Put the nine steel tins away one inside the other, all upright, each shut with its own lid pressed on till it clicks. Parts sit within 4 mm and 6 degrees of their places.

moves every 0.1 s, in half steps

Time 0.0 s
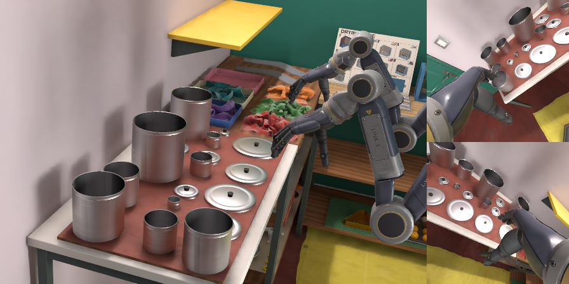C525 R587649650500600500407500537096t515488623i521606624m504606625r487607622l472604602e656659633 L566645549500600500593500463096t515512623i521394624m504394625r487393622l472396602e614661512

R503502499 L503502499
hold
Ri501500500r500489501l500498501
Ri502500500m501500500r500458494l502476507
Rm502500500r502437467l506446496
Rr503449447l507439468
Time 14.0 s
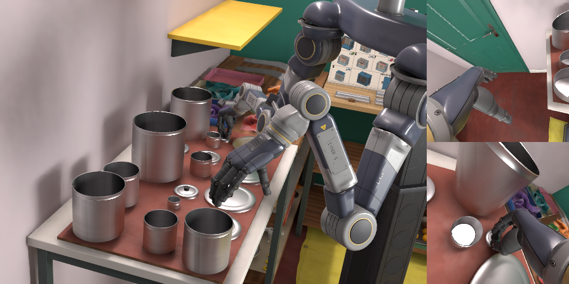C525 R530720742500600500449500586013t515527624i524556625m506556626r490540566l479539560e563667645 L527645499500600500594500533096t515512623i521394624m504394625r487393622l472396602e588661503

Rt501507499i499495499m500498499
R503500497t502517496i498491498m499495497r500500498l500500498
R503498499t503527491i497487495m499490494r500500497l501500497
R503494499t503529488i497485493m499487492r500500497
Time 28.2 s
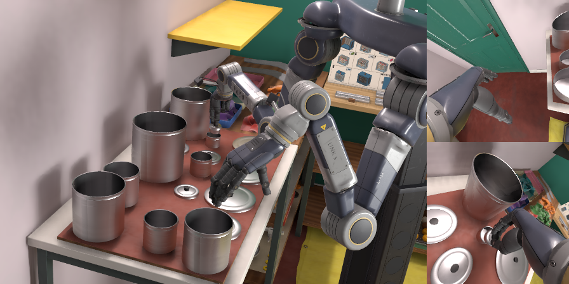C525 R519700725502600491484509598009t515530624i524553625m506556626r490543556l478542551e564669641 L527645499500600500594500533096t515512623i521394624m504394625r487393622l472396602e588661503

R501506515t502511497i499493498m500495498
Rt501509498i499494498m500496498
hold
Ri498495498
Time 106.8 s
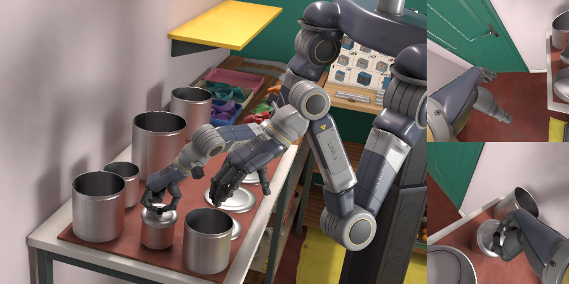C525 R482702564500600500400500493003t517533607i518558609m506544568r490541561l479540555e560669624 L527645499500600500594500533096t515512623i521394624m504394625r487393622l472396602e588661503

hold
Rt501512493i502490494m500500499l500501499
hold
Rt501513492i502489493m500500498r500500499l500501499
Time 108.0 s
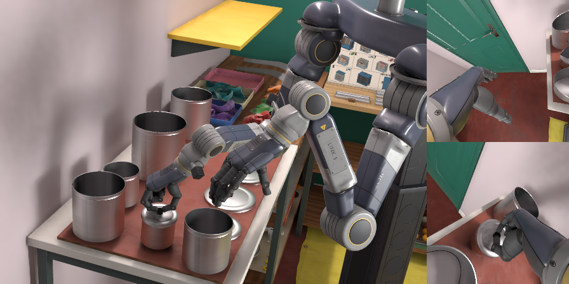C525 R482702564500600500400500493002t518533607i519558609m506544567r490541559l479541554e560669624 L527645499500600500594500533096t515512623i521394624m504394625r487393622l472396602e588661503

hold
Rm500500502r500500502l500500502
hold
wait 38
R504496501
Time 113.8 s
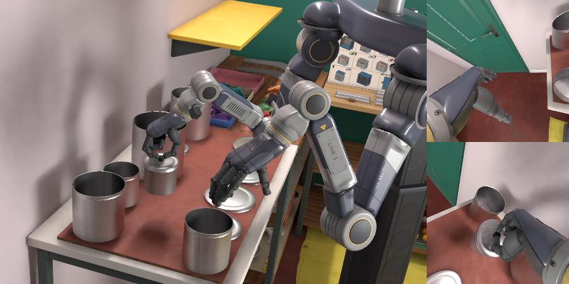C525 R478676593504600496400504493002t518533607i519558609m506544570r490541562l479540556e559669629 L527645499500600500594500533096t515512623i521394624m504394625r487393622l472396602e588661503

R472480549
R468486548499500497500
R463488544
R460490541e466484518
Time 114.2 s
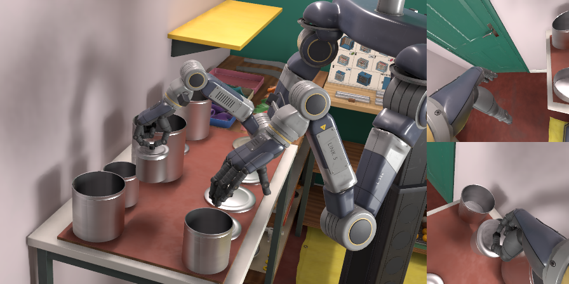C525 R470673604505600496400505493002t518533607i519558609m506544570r490541562l479540556e554667631 L527645499500600500594500533096t515512623i521394624m504394625r487393622l472396602e588661503

R457490538
R454494534501502503500
R453498530
R456500527
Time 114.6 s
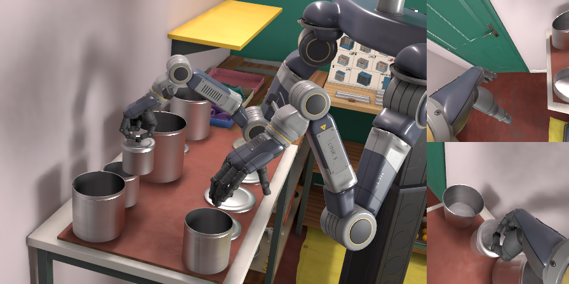C525 R460673611505600496400505494002t518533607i519558609m506544570r490541562l479540556e547663634 L527645499500600500594500533096t515512623i521394624m504394625r487393622l472396602e588661503

R460502522
R464502519
R469502516
R477502511
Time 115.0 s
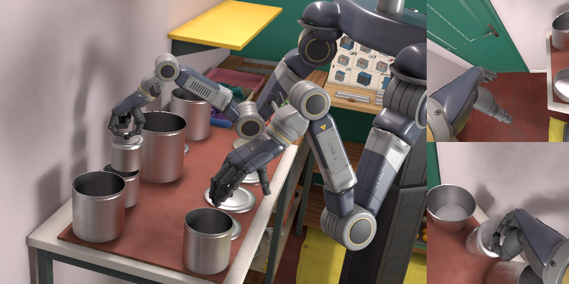C525 R451674616505600496400505494002t518533607i519558609m506544570r490541562l479540556e542660635 L527645499500600500594500533096t515512623i521394624m504394625r487393622l472396602e588661503

R483502507
R488498504
R495498502
hold
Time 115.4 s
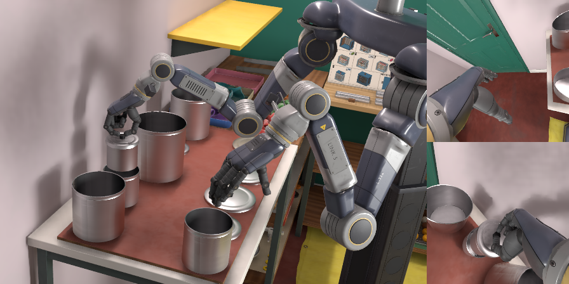C525 R448674617505600496400504494002t518533607i519558609m506544570r490541562l479540556e540659635 L527645499500600500594500533096t515512623i521394624m504394625r487393622l472396602e588661503

hold
R503498499
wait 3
R504500499
R504502499499500502500
R504504499
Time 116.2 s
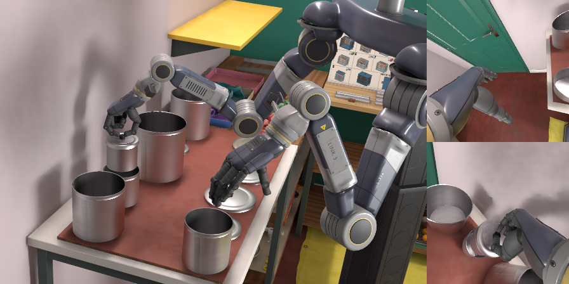C525 R448674617504600496400504494002t518533607i519558609m506544570r490541562l479540556e540659635 L527645499500600500594500533096t515512623i521394624m504394625r487393622l472396602e588661503

R505508498501500503500
R505516498
R505524498
R504526499
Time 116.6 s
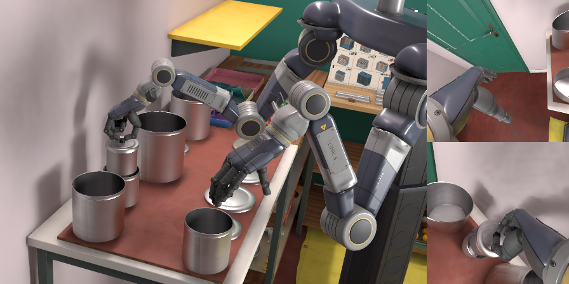C525 R449678617503600496400503494002t518533607i519558609m506544570r490541562l479540556e542660635 L527645499500600500594500533096t515512623i521394624m504394625r487393622l472396602e588661503

R504526499
R503526499499500502500
R503526499
R504526499
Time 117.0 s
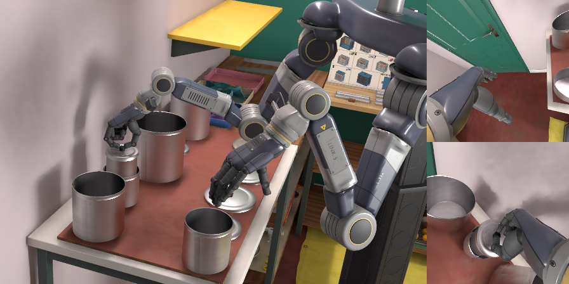C525 R449684617503600496400502494002t518533607i518558609m506544570r490541562l479540556e545662635 L527645499500600500594500533096t515512623i521394624m504394625r487393622l472396602e588661503

R503524499
R503526499
R503526497
R505526498
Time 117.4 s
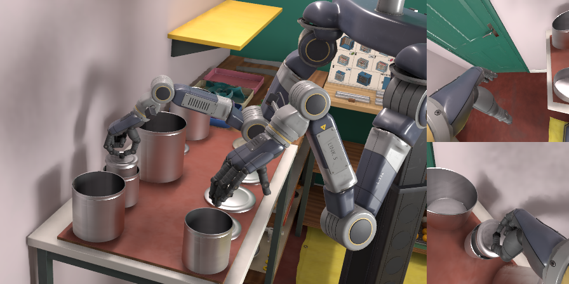C525 R449690617502600496400502494002t518533607i518558609m506544570r490541562l479540556e547663634 L527645499500600500594500533096t515512623i521394624m504394625r487393622l472396602e588661503

R504526499
R503526499
R503524499
R503526499
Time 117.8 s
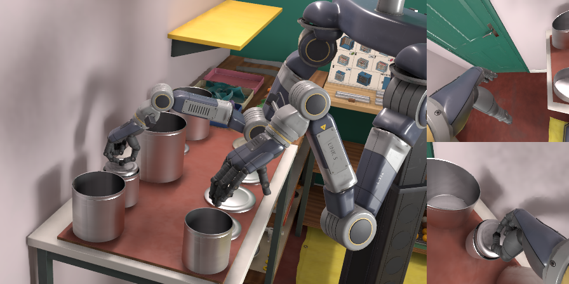C525 R449696617502600496400502494002t518533607i518558609m506544570r490541562l479540556e549664634 L527645499500600500594500533096t515512623i521394624m504394625r487393622l472396602e588661503

R503526497
R503522497
R504516499
R504510499
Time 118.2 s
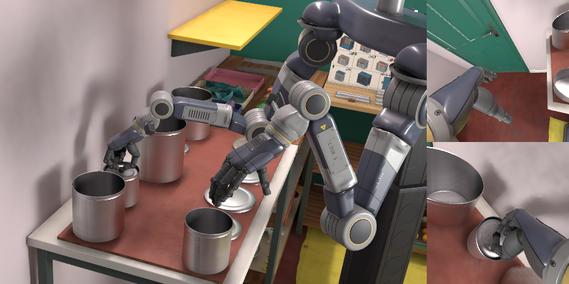C525 R449702617502600496400502494002t518533607i518558609m506544570r490541562l479540556e550665634 L527645499500600500594500533096t515512623i521394624m504394625r487393622l472396602e588661503

R503506499
R503504499
R503502499
hold
hold
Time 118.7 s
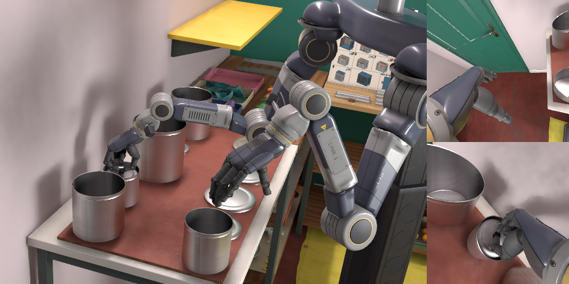C525 R449703617502600496400502494002t518533607i518558609m506544570r490541562l479540556e550665634 L527645499500600500594500533096t515512623i521394624m504394625r487393622l472396602e588661503

Rt500503499i500498499
Rt500500501i500499500
R504500499t500498500i500502500
R504498499t500497500i500503500
R503496499t500495500i500504500
R503490499t500493500i499509500m500500501r500500501l500500501
R503484499i499508499m500500503r500500502l500500502
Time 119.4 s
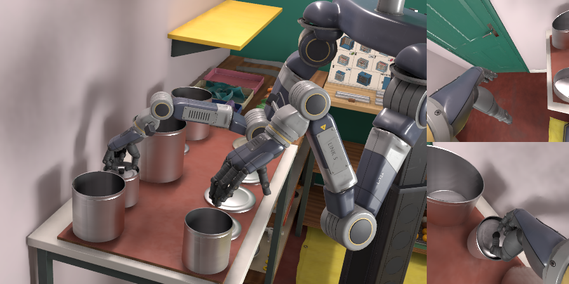C525 R449702617502600496400502494008t518529607i518561609m506544570r490541562l479540556e550665634 L527645499500600500594500533096t515512623i521394624m504394625r487393622l472396602e588661503

R503482499t499497499m500500503
R503478499m500500503r500500502
R503478499r500499502l500499501
R503486499l500499501
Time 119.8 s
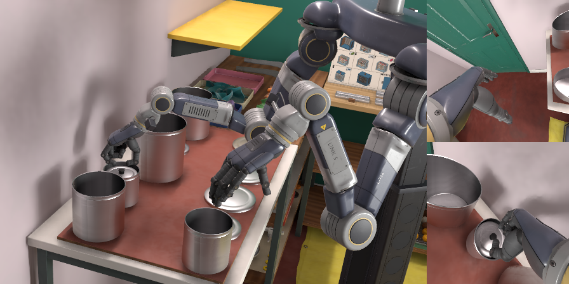C525 R449698617502600496400502494016t517525606i517568608m506544573r490541565l479540558e549664634 L527645499500600500594500533096t515512623i521394624m504394625r487393622l472396602e588661503

hold
hold
hold
R516498497
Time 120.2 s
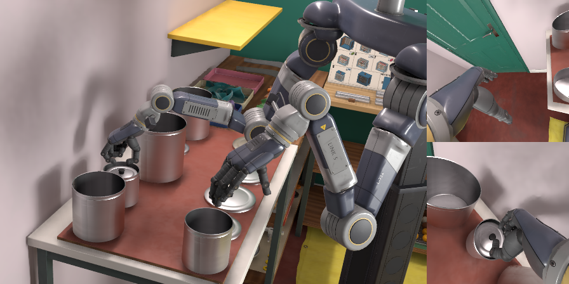C525 R449697617502600496400502494016t517525606i517569608m506544574r490540566l479539559e549664634 L527645499500600500594500533096t515512623i521394624m504394625r487393622l472396602e588661503

R531496496
R549494499502500501500
R564492500
R578490502
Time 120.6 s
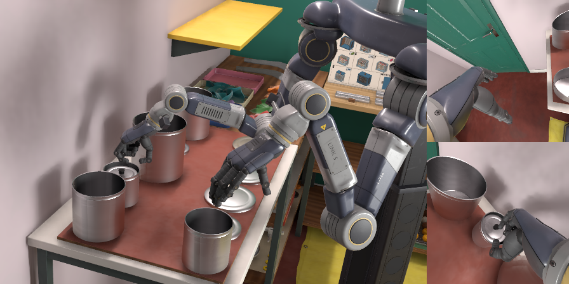C525 R460695616502600497400501494016t517525606i517569608m506544574r490540566l479539559e557668633 L527645499500600500594500533096t515512623i521394624m504394625r487393622l472396602e588661503

R587492506
R591496513502500501500
R593500520
R592502522
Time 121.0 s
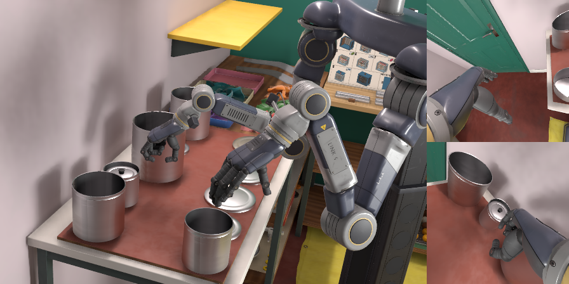C525 R480694620501600498400501494016t517525606i517569608m506544574r490540566l479539559e575672630 L527645499500600500594500533096t515512623i521394624m504394625r487393622l472396602e588661503

R591504524
R589506530503498499500
R584508539
R574510550
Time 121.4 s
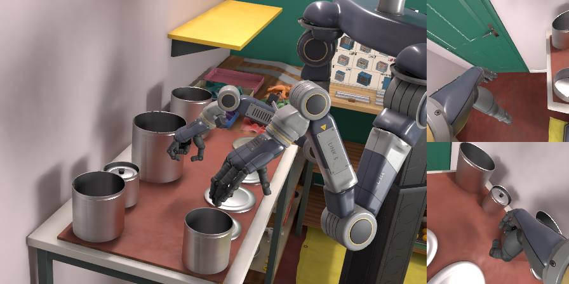C525 R498695628501600499400501494016t517525606i517569608m506544574r490540566l479539559e594671625 L527645499500600500594500533096t515512623i521394624m504394625r487393622l472396602e588661503

R563510561
R551510571502500501500
R541512581
R537512586
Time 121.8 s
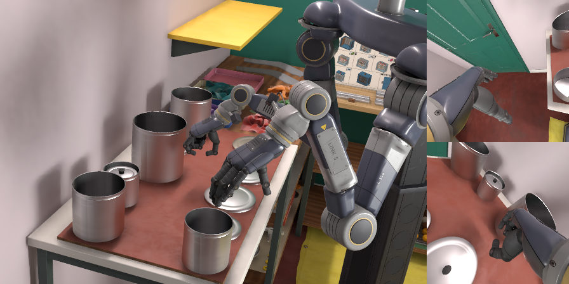C525 R508697644500600499400500494016t517525606i517569608m506544574r490540566l479539559e602669619 L527645499500600500594500533096t515512623i521394624m504394625r487393622l472396602e588661503

R536512583
R536510583502500501500
R536512583
R534514582
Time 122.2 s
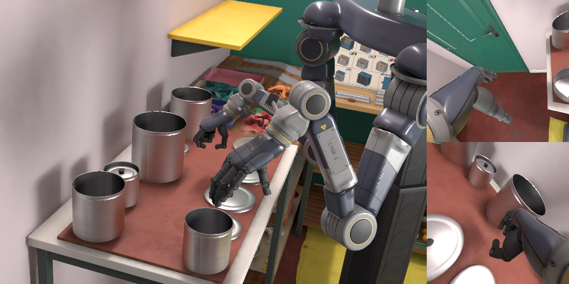C525 R516699663500600500400500494016t517525606i517569608m506544574r490540566l479539559e597670618 L527645499500600500594500533096t515512623i521394624m504394625r487393622l472396602e588661503

R532518584
R516518585
R497520584
R478520584
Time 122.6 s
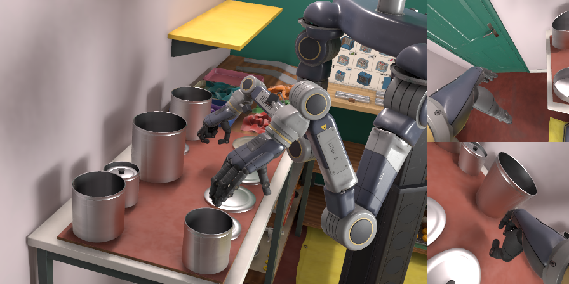C525 R517704681500600500400500494016t517525606i517569608m506544574r490540566l479539559e585672623 L527645499500600500594500533096t515512623i521394624m504394625r487393622l472396602e588661503

R466518581
R457520574e436494560
R450522567
R444524561
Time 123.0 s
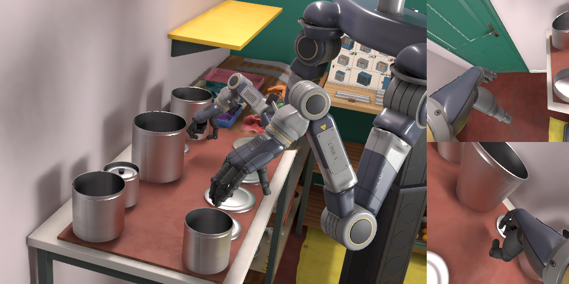C525 R507708698500600499400500493016t517525606i517569608m506544574r490540566l479539559e570671636 L527645499500600500594500533096t515512623i521394624m504394625r487393622l472396602e588661503

R434526553
R429526549
R429524545
R437526535
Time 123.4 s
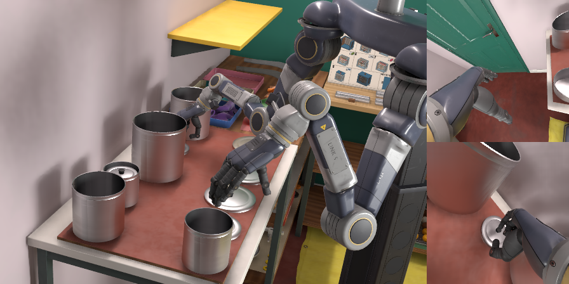C525 R491714708501600499400501493016t517525606i517569608m506544574r490540566l479539559e558665647 L527645499500600500594500533096t515512623i521394624m504394625r487393622l472396602e588661503

R447528523
R461524514
R476520508
R490512503
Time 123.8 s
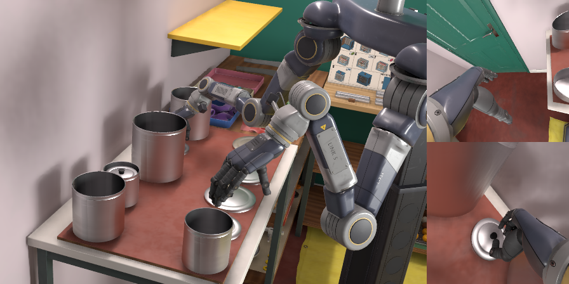C525 R483719712501600500400501493016t517525606i517569608m506544574r490540566l479539559e552661653 L527645499500600500594500533096t515512623i521394624m504394625r487393622l472396602e588661503

hold
R503500499
hold
hold
R503504499
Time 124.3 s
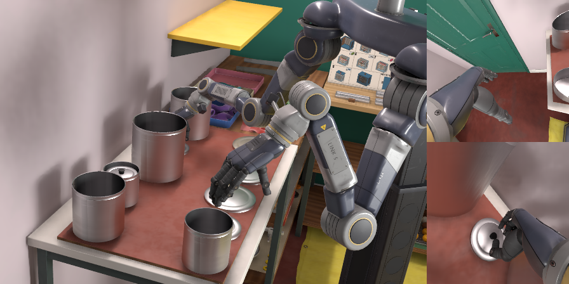C525 R483719712500600500400500494016t517525606i517569608m506544574r490540566l479539559e552661654 L527645499500600500594500533096t515512623i521394624m504394625r487393622l472396602e588661503

R503510499
R503510499
R503510499
R503510499
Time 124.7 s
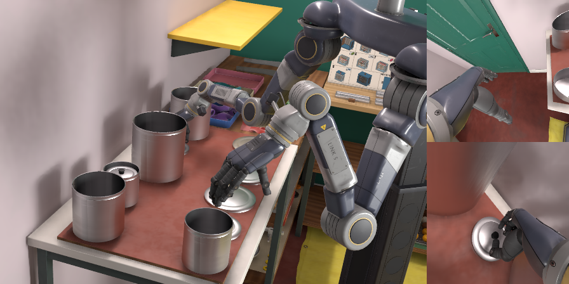C525 R483722712500600500400500494016t517525606i517569608m506544574r490540566l479539559e552661654 L527645499500600500594500533096t515512623i521394624m504394625r487393622l472396602e588661503

R503510499
R503510499
R503510499
R503506499
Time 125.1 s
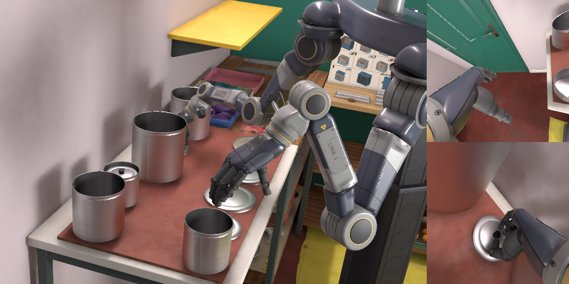C525 R483724712500600500400500494016t517525606i517569608m506544574r490540566l479539559e552660654 L527645499500600500594500533096t515512623i521394624m504394625r487393622l472396602e588661503

hold
R503502497
Rt500504500i500496500
Rt500505500i500495500
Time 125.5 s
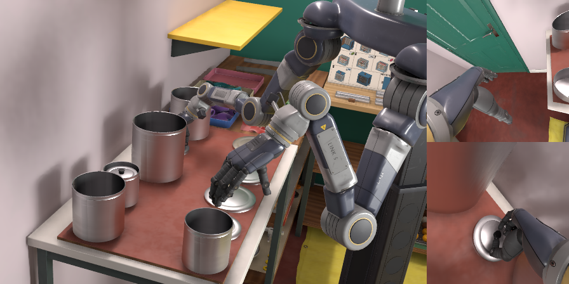C525 R483724712500600500400500494015t517526606i517568608m506544574r490540566l479539559e552660654 L527645499500600500594500533096t515512623i521394624m504394625r487393622l472396602e588661503

Ri500495500
Ri501495500
Ri501495500
Rt501502500i501495500
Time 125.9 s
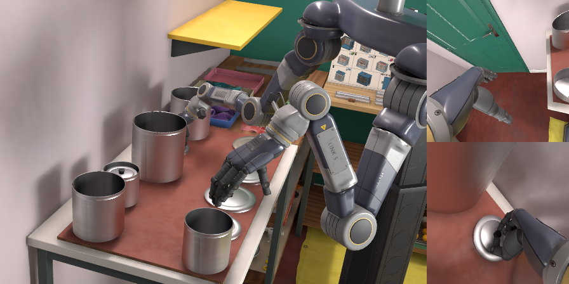C525 R483724712500600500400500494007t517530606i518561608m506544574r490540566l479539559e552660654 L527645499500600500594500533096t515512623i521394624m504394625r487393622l472396602e588661503

Rt500499500i500499500
Rt501505498i501495497m500500499r500500499l500500499
Rt501511494i502489493m500500497r500500497l501500497
Rt502515493i503486491
Rm500500497r500500497l501501497
Rt502515494i501485493m500500497r500500497l501501498
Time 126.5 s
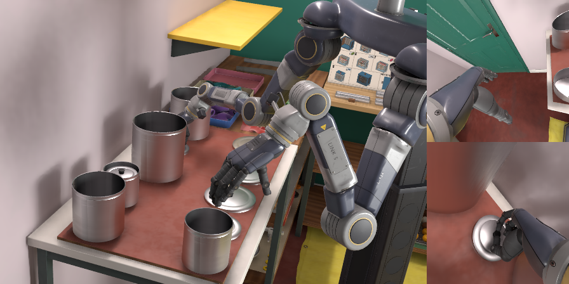C525 R483724712500600500400500494003t518532605i524558607m507544571r490540563l479539556e552660654 L527645499500600500594500533096t515512623i521394624m504394625r487393622l472396602e588661503

R503498499m500500497l500500498
R503496499t502514493i498485492m500500497r500500497l500500498
R503492499m500500497l500500498
R503488497t503514492m500500497r500501497l500501498
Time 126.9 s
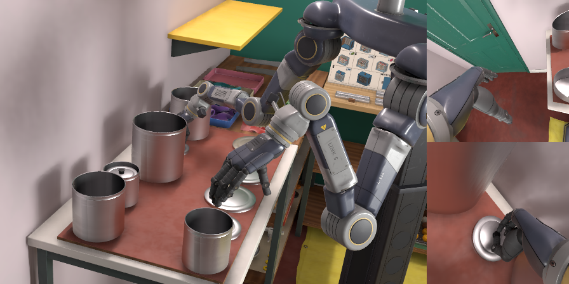C525 R483723712500600500400500493003t518533607i518558608m507544567r490540559l479540554e552660654 L527645499500600500594500533096t515512623i521394624m504394625r487393622l472396602e588661503

R505478498
R508472496t502515491m500501497r500501498l500501499
R515470495
R520474492
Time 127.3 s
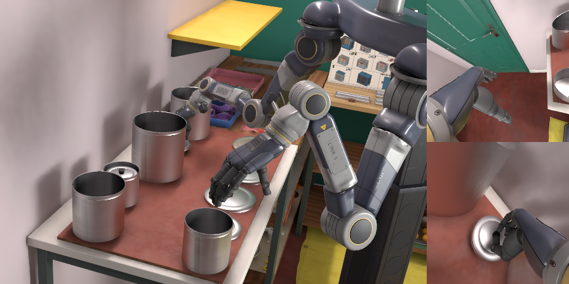C525 R484718711500600500400500494003t518533607i518558608m507545563r490541557l479541552e553662652 L527645499500600500594500533096t515512623i521394624m504394625r487393622l472396602e588661503

R522480491r499501499l500501499
R522484491
R515492493
R505496498t501515491r500502499
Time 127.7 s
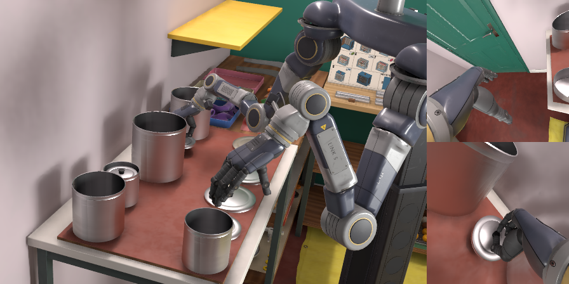C525 R488714710500600500400500494003t518533607i518558608m507545563r490542556l478542551e555664650 L527645499500600500594500533096t515512623i521394624m504394625r487393622l472396602e588661503

hold
hold
R512498496
R522494491
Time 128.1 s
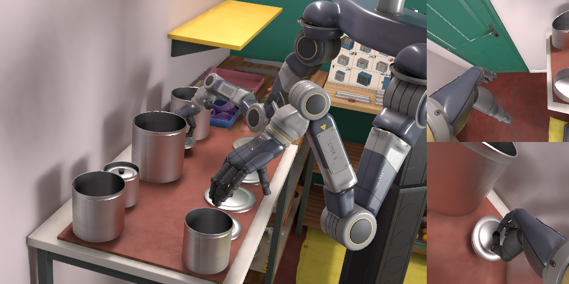C525 R489714710500600500400500494003t518533607i518558608m507545563r490543556l478542551e556664650 L527645499500600500594500533096t515512623i521394624m504394625r487393622l472396602e588661503

R531492486
R539488480
R548486473501500498500
R555482465
